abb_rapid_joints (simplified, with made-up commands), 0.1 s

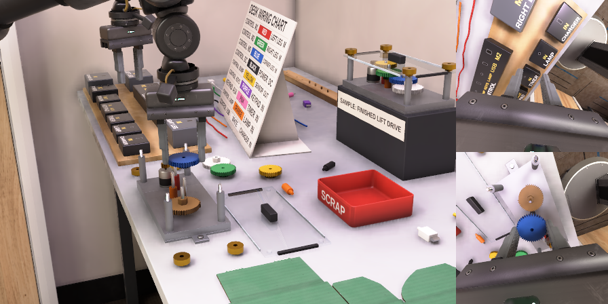R joints 113 36 -114 122 -72 11 -84, 456 -246 906, 0 0 -100, -98 21 0, 51. L joints 120 29 -111 125 -70 18 -66, 434 191 953, 0 0 -100, -94 -33 0, 35. Torso joints 655. Base. Camera 251 -1207 1272, 27 90 -35, 95 -30 -3
T_ROB_R: MoveAbsJ [113.2,35.6,-113.9,121.5,-72.0,10.7,-84.0], v10, fine, tool0;
T_ROB_R: g_MoveTo 50.6;
T_ROB_L: MoveAbsJ [119.6,28.8,-110.8,125.4,-70.2,17.6,-65.9], v10, fine, tool0;
T_ROB_L: g_MoveTo 35.0;
Set_torso [654.8];
Set_base [0.0,0.0,0.0];

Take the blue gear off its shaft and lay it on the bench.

T_ROB_R: MoveAbsJ [113.1,32.9,-113.5,116.8,-72.2,12.5,-88.5], v200, fine, tool0;
T_ROB_R: g_MoveTo 46.1;
T_ROB_L: MoveAbsJ [119.5,28.8,-110.8,125.2,-70.2,17.6,-66.1], v10, fine, tool0;
Set_base [-0.1,0.0,0.0];
